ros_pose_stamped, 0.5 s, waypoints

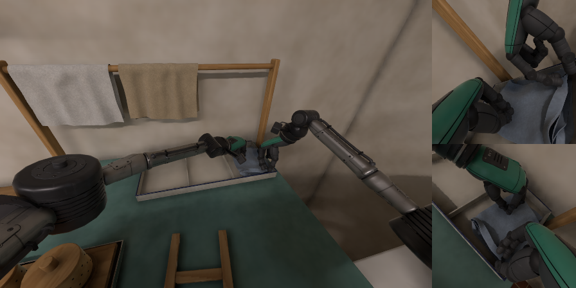R 569 -251 32, -31 4 -95, 87 42 -27, 9, tips 15 35 125, 23 59 125, 6 59 125, -10 40 66, -22 39 59. L 658 -172 21, 27 -30 -91, -62 67 -41, 0, tips 15 -42 124, 24 -49 125, 6 -49 125, -10 -43 56, -22 -42 51. Base. Head -6 26. Camera 149 -9 424, 83 -9 -55, -10 -100 1
right_pose: {position: {x: 0.5686, y: -0.2510, z: 0.0319}, orientation: {x: -0.536, y: -0.829, z: 0.068, w: 0.146}}
right_gripper: {position: 0.0087}
right_thumb: {thumb_x: 0.0149, thumb_y: 0.0354, thumb_z: 0.1245}
right_index: {index_x: 0.0234, index_y: 0.0591, index_z: 0.1252}
right_middle: {middle_x: 0.0064, middle_y: 0.0591, middle_z: 0.1248}
right_ring: {ring_x: -0.0102, ring_y: 0.0400, ring_z: 0.0659}
right_little: {little_x: -0.0218, little_y: 0.0394, little_z: 0.0593}
left_pose: {position: {x: 0.6585, y: -0.1716, z: 0.0206}, orientation: {x: -0.357, y: 0.911, z: -0.194, w: 0.075}}
left_gripper: {position: 0.0000}
left_thumb: {thumb_x: 0.0149, thumb_y: -0.0423, thumb_z: 0.1243}
left_index: {index_x: 0.0241, index_y: -0.0487, index_z: 0.1252}
left_middle: {middle_x: 0.0058, middle_y: -0.0491, middle_z: 0.1253}
left_ring: {ring_x: -0.0098, ring_y: -0.0430, ring_z: 0.0561}
left_little: {little_x: -0.0217, little_y: -0.0421, little_z: 0.0511}
base: {forward: 0.0000, left: 0.0000, turn_left: 0.000}
head: {pan: -0.098, tilt: 0.449}

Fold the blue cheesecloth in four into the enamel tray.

right_pose: {position: {x: 0.5631, y: -0.2420, z: 0.0613}, orientation: {x: -0.536, y: -0.825, z: 0.086, w: 0.155}}
right_gripper: {position: 0.0100}
right_thumb: {thumb_x: 0.0152, thumb_y: 0.0342, thumb_z: 0.1241}
right_index: {index_x: 0.0234, index_y: 0.0590, index_z: 0.1251}
right_middle: {middle_x: 0.0064, middle_y: 0.0590, middle_z: 0.1248}
right_ring: {ring_x: -0.0103, ring_y: 0.0399, ring_z: 0.0659}
right_little: {little_x: -0.0216, little_y: 0.0394, little_z: 0.0594}
left_pose: {position: {x: 0.6587, y: -0.1715, z: 0.0200}, orientation: {x: -0.357, y: 0.911, z: -0.194, w: 0.075}}
left_thumb: {thumb_x: 0.0155, thumb_y: -0.0505, thumb_z: 0.1216}
left_index: {index_x: 0.0223, index_y: -0.0435, index_z: 0.1237}
left_middle: {middle_x: 0.0061, middle_y: -0.0455, middle_z: 0.1237}
left_ring: {ring_x: -0.0100, ring_y: -0.0427, ring_z: 0.0566}
left_little: {little_x: -0.0213, little_y: -0.0416, little_z: 0.0512}
base: {forward: 0.0002, left: -0.0001, turn_left: 0.000}
